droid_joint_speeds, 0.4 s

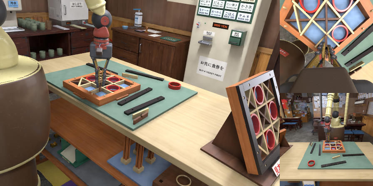R joints 21 -2 51 106 2 24 -69, 405 -139 90, 1 1 -100, 72 -70 -1, 7. Torso joints 282. Base. Camera -249 -889 507, 71 56 -42, 65 -76 8

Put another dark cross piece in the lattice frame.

[0.06, 0.04, 0.04, -0.02, 0.04, -0.06, -0.08, 1.00, 0.000, 0.000, 0.000, 0.000]
